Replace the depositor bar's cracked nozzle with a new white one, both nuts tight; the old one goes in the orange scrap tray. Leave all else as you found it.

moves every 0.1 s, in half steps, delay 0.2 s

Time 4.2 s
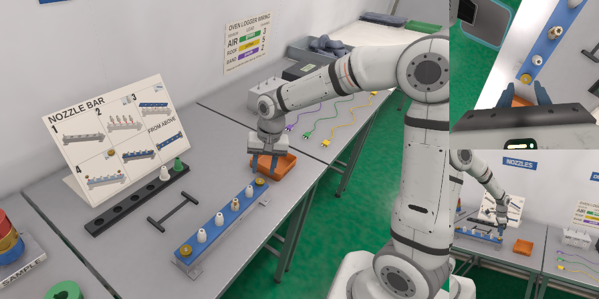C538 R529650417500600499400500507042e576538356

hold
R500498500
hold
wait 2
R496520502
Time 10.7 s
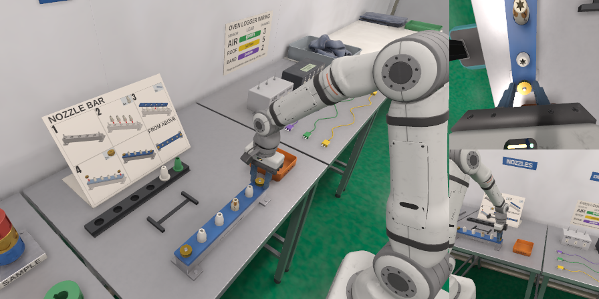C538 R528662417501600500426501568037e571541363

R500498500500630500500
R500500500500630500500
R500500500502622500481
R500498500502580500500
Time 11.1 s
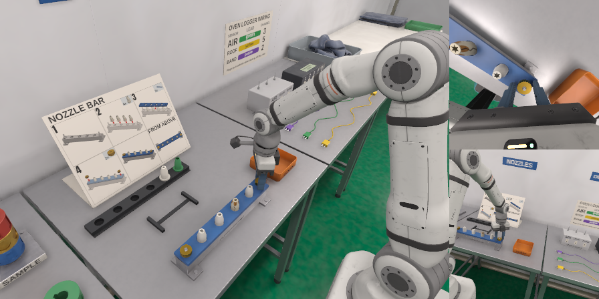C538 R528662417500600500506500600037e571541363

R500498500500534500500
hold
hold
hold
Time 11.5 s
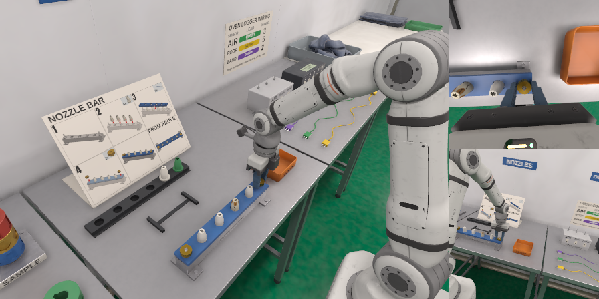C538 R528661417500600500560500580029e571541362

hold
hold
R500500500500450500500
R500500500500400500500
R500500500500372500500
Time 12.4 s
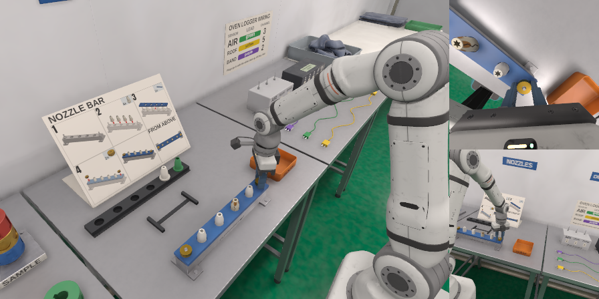C538 R528661417500600500478500597029e571541362

R500500500500370498500
R500500500500370498500
R500500500500370498500
R500500500500370500500
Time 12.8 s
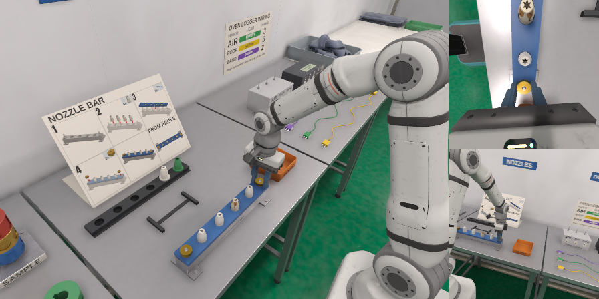C538 R528661417500600500410500544029e571541362

R500500500500370498500
R500500500500372498500
R500500500500372498500
R500500500500370498500
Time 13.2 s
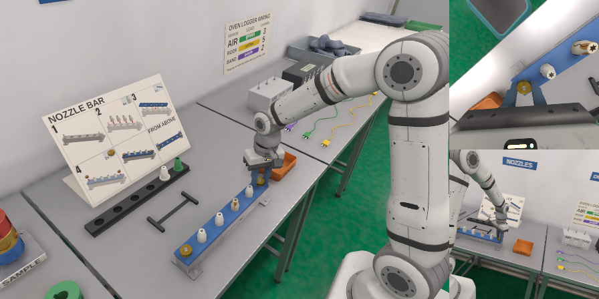C538 R528661417500600500405500467029e571541362

R500500500500370498500
R500500500500370498500
R500500498500370498500
R500500498500370500500
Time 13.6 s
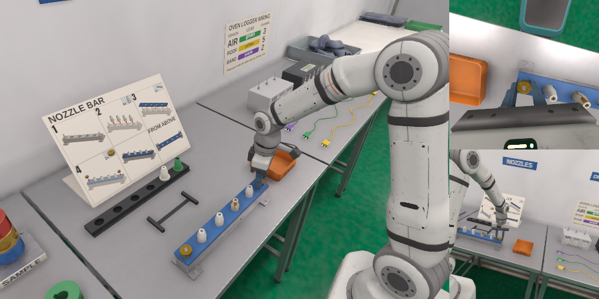C538 R528661418500600500476500403029e571541362

R500500498500370500500
R498500500500370500500
R498500500500370500500
R498500500500370500500
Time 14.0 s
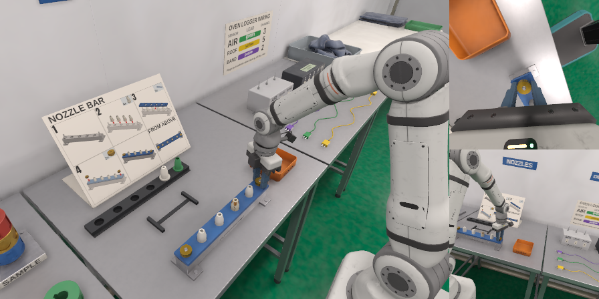C538 R528661417500600500561500420029e571541362

R500500500500370500500
R500500500500370500500
R500500500500378500515
R500500498500420500508
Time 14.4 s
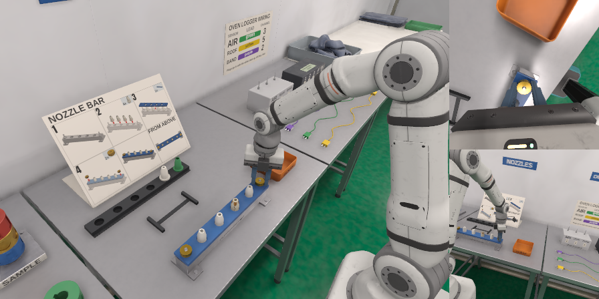C538 R528661417500600500600500497029e571541362

R500500498500466500500
hold
R500500500500508500500
R500500502500550500500
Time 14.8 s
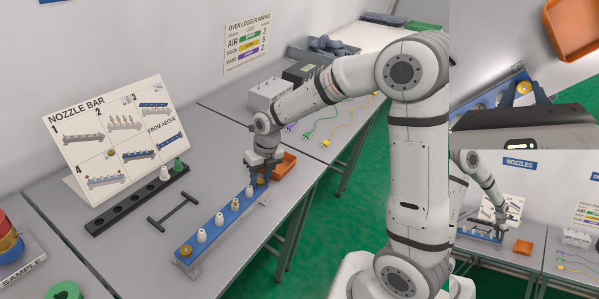C538 R528661417500600500590500543037e571541362

R500500500500596500500
R500498500500624500500
R500498500500630500500
R500500502500630500500
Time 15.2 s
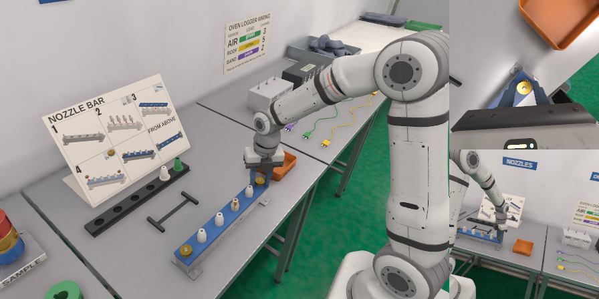C538 R528661417500600500600500502037e571541362

R500500502500630500500
R500500500500630500500
R500500500500630500500
R500500498500630500500
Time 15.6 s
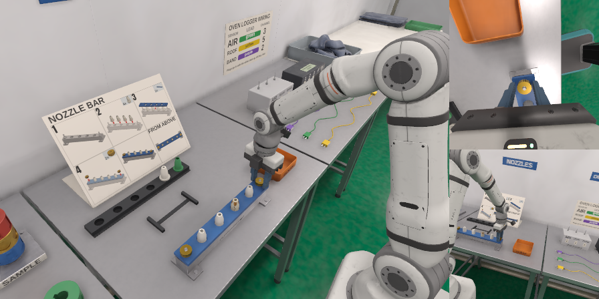C538 R528661417500600500564500423037e571541362

R500500500500630500500
R500498498500628500500
R502500500500628500500
R500500500500630500500
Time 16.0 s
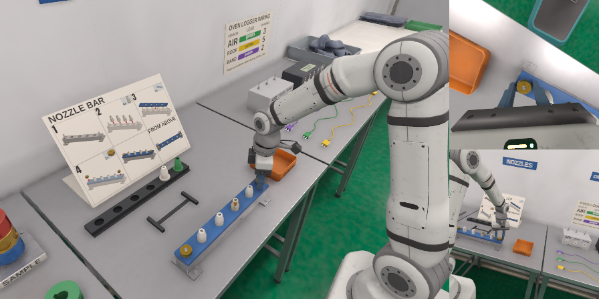C538 R528661417500600500480500402037e571541362

R500500500500630500500
R500500500500630500500
R502500500500630500500
R500500500500630500500
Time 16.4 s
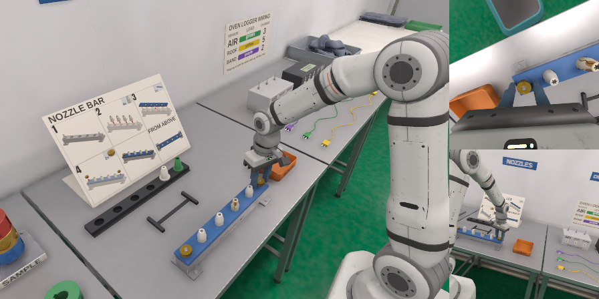C538 R528661417500600500417500444037e571541362

R500498500500630500500
R500498500500630500500
R500500500502630500500
R500500500502628500500
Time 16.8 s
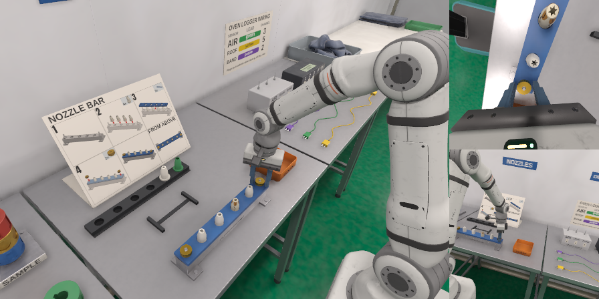C538 R528661417501600500408501540037e571541362

R500500500500628500500
R500498500500630502500
R500500500500630502500
R500500500500630500500
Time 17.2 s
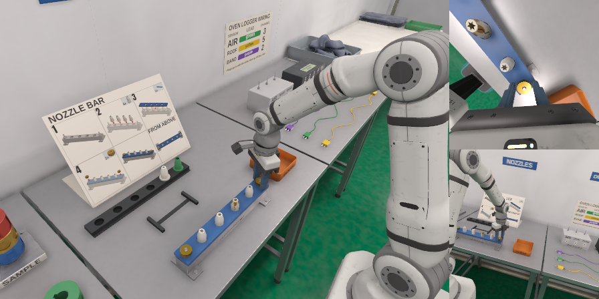C538 R528661417501600500462500593037e571541362

R500500500500622500481
R500500500500580500500
R500498498500534500500
hold
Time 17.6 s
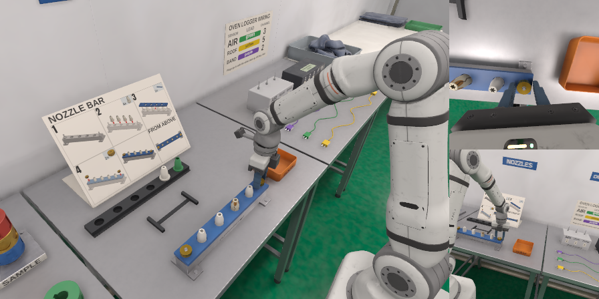C538 R528661417500600500555500583037e571541362

hold
hold
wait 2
R500500500500450500500
R500500500500400500500
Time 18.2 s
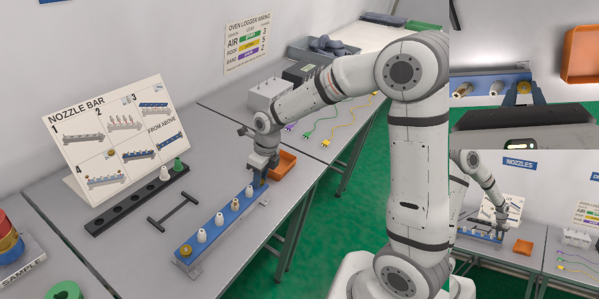C538 R528661417500600500560500580028e571541362

R500500500500372500500
R500498500500370500500
R500498500500370500500
R500500498500370500500
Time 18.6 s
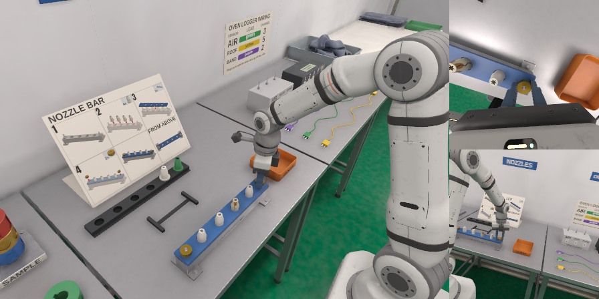C538 R528661417500600500511500599028e571541362

R500500498500372500500
R500500498500370500500
R500500500500370500500
R500500500500370500500
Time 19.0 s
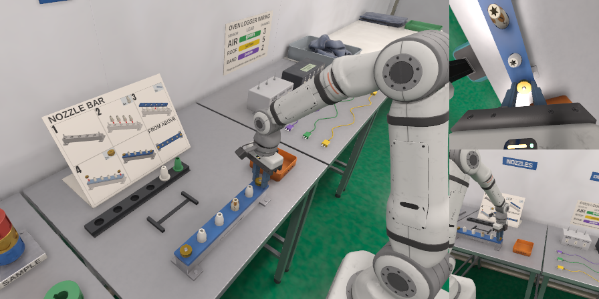C538 R528661417500600500430500571028e571541362

R500500500500372500500
R500500500500370500500
R500500498500370500500
R500500498500370500500
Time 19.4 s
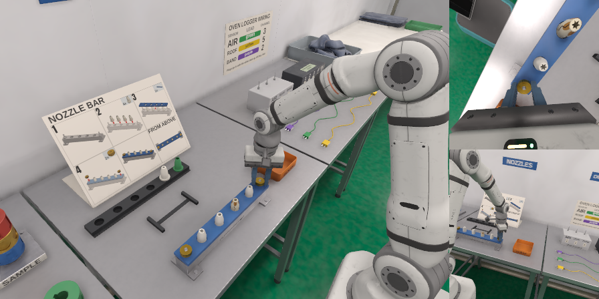C538 R528661417500600500400500490028e571541362

R500500498500370500500
R500500498500370500500
R498500498500370500500
R498500500500372498500
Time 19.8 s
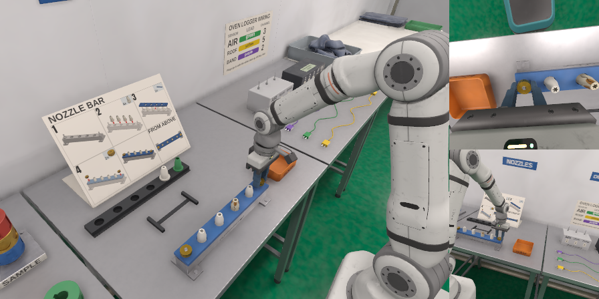C538 R528661418500600500445500416028e571541362

R498500500500372498500
R498500500500370500500
R498500500500370500500
R498500500500370500500
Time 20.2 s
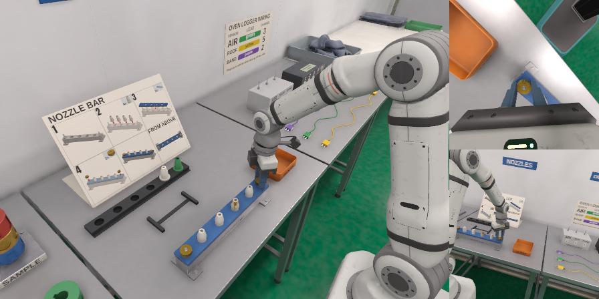C538 R528661417500600500530500405028e571541362

R500500500500370500500
R500502500500370500500
R500502500500370500500
R500502500500378500515
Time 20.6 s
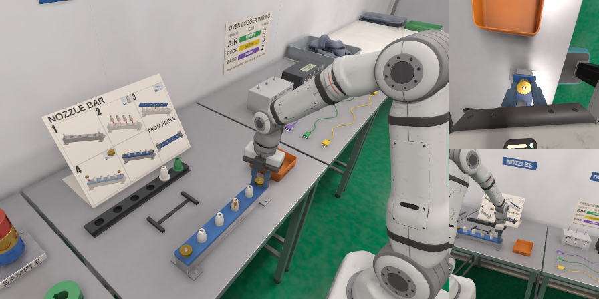C538 R528661417500600501593500464028e571541362

R500502498500420498509
R500502498500466498500
R500500500500494500500
R500498502500508500500
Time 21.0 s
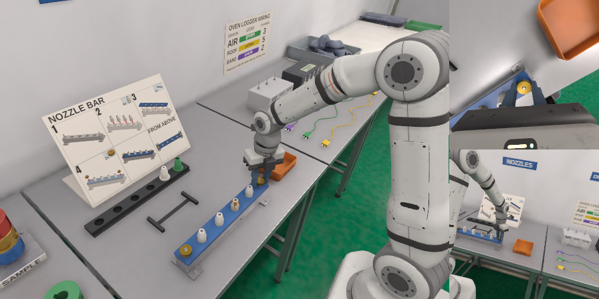C538 R528661417500600500592500540033e571541362

R500498500500550500500
R500500500500596500500
R500498500500624502500
R500498500500630500500
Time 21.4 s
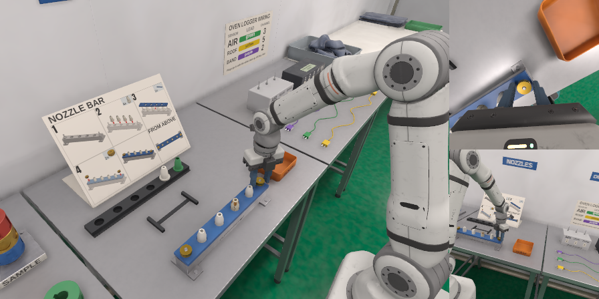C538 R528661417500600500592500539037e571541362

R500500500500630500500
R500500500500630500500
R500500500500630500500
R500498500500630500500
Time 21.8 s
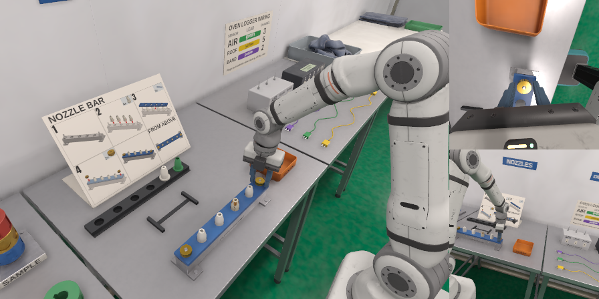C538 R527661417500600500585500448037e571541362

R500500500500630500500
R500500500500630500500
R502500500500628500500
R500500500500628500500
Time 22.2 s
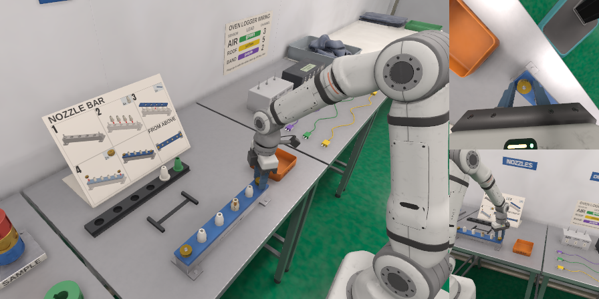C538 R528661417500600500513500401037e571541362

R500500500500630500500
R500500500500630500500
R500500500500630500500
R500500500500630500500
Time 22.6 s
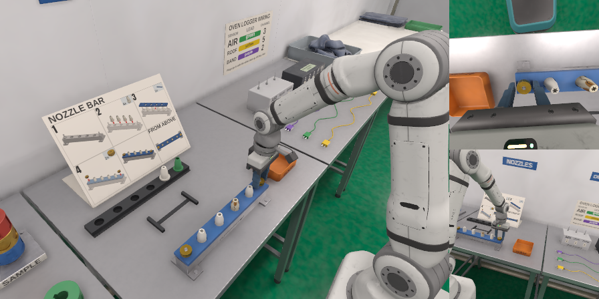C538 R528661418500600500431500427037e571541362

R498500500500630500500
R498500500500630500500
R500500500500628500500
R500498500500628500500
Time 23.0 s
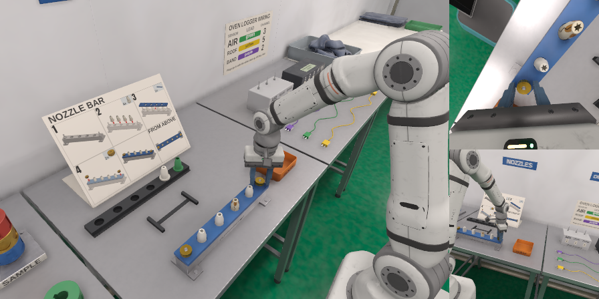C538 R528661417501600500400501508037e571541362

R500498500502630500500
R500498500502630500500
R500500498500630502500
R502500500500630502500
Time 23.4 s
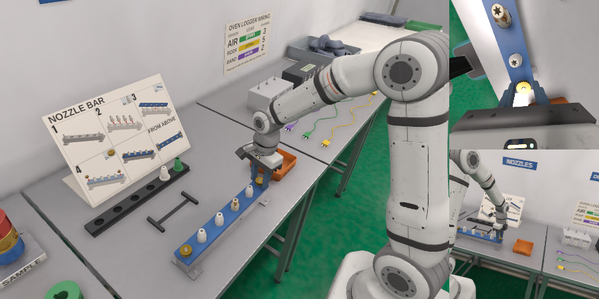C538 R528661417501600500444501583037e571541362

R500500500500630500500
R500500500500622500480
R500500500500580500500
R500500500500534500500
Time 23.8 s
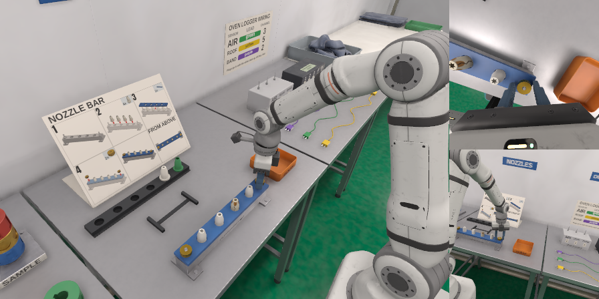C538 R528661417500600500529500596037e571541362

hold
hold
hold
hold
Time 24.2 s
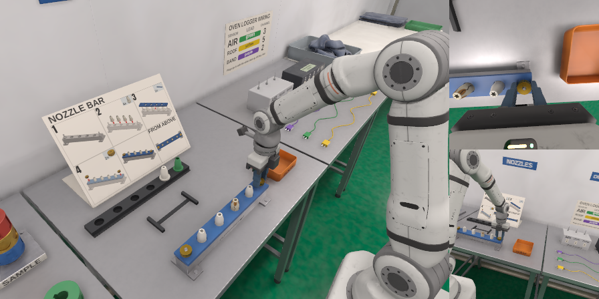C538 R528661417500600500561500579028e571541362

hold
R500500498500450500500
R500500498500400500500
R500500498500370500500
R500500498500370500500
R500500500500370500500
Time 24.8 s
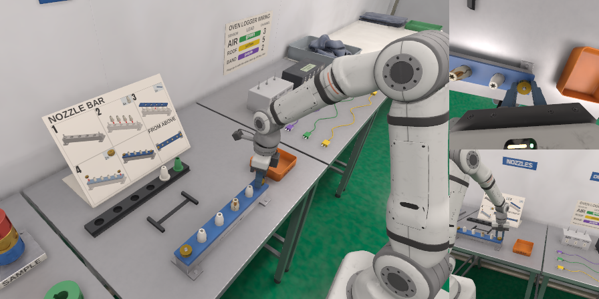C538 R528661417500600500523500597028e571541362

R500500500500370500500
R500500500500370500500
R500498500500370500500
R500498500500370500500
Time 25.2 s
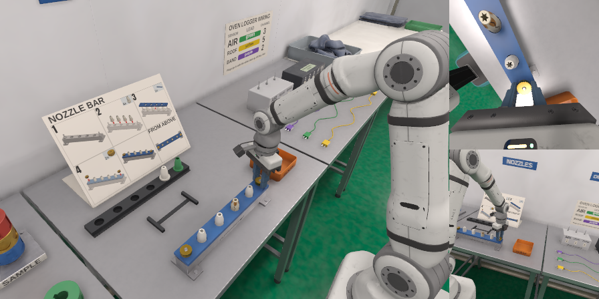C538 R528661417500600500438500579028e571541362

R500498500500370500500
R500498500500370500500
R498498502500370500500
R498498502500370500500
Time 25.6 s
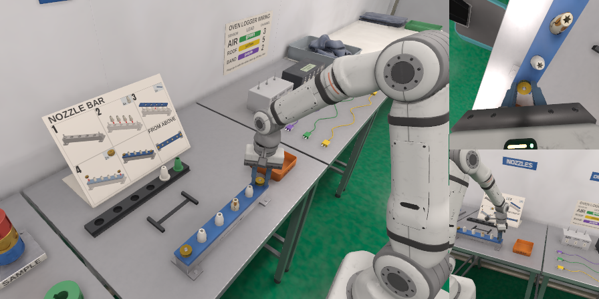C538 R528661417500600500400500501028e571541362

R498498500500370500500
R498498500500370500500
R496498500500370500500
R496498500500370500500
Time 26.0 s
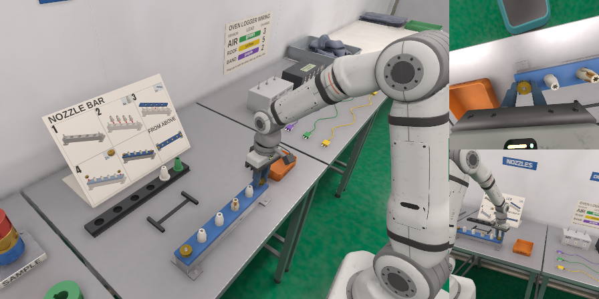C538 R528661417500600500436500423028e571541362

R496498500500370500500
R496498500500370500500
R496498500500370500500
R498498498500370500500
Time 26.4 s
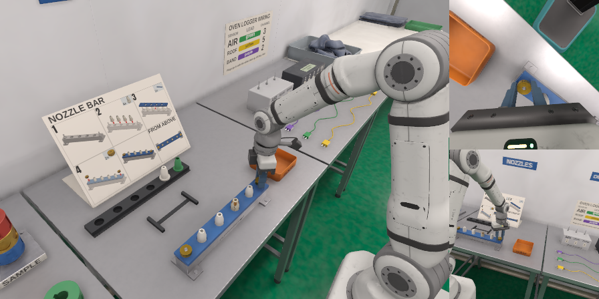C538 R528661417500600500520500402028e571541362

R498498498500370500500
R498498498500370500500
R498498498500370500500
R498498498500370500500
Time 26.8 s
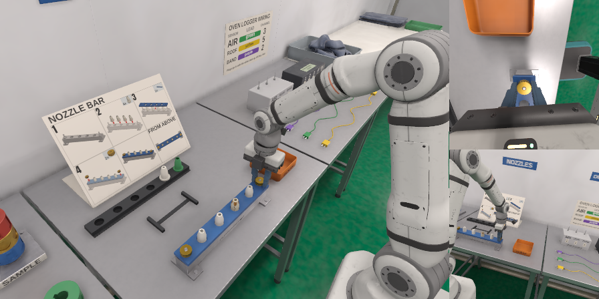C538 R528661417500600500589500454028e571541362

R500498498500378500515
R500498498500420500509
hold
R500498498500494500500
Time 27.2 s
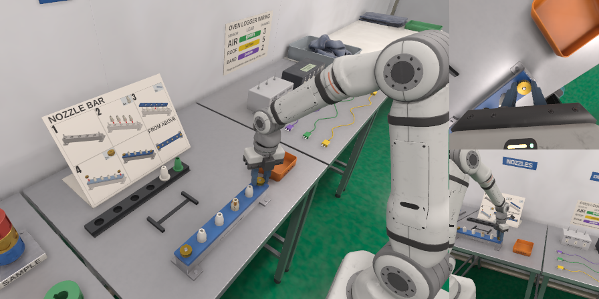C538 R528661417500600500593500537031e571541362

R500500500500508500500
R500500500500548500500
R500500500500594500500
R500500500500620500500
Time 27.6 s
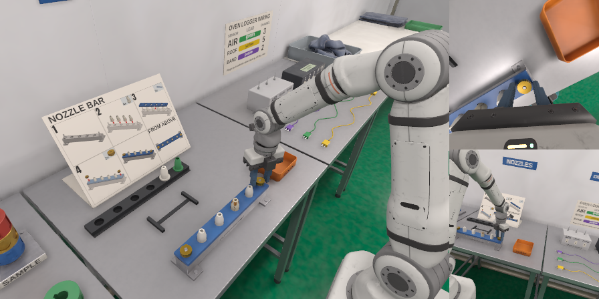C538 R528660417500600500592500539037e572541362

R500498500500624500500
R500500500500624500500
R500500500500626500500
R500500500500626500500
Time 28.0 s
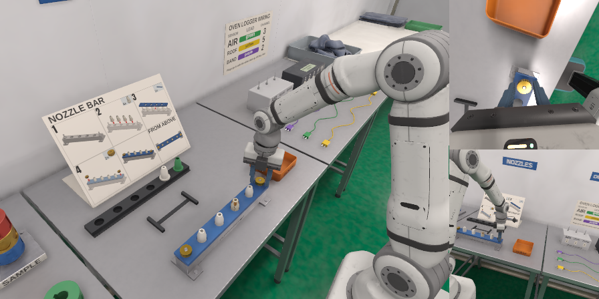C538 R527660417500600500592500461037e572541362

R500500500500626500500
R500500500500624500500
R500500500500624500500
R500500500500626500500
